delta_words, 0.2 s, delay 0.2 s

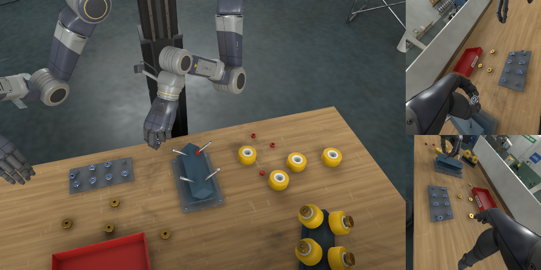R -515 717 506, 0 100 0, 86 0 -51, 96, tips 15 -12 123, 21 106 124, 4 106 125, -13 107 122, -28 104 102. L -133 717 595, -1 100 -1, 39 1 92, 14, tips 16 -32 125, 24 -61 125, 7 -62 125, -10 -43 56, -22 -42 51. Base. Camera 870, 0 76 65, 100 0 0

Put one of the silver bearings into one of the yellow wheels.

R right 0 L right 74 up 14 near 14 ccw 4 close 14t500492498i499503499m500505498r500499500l500500500 B500500500
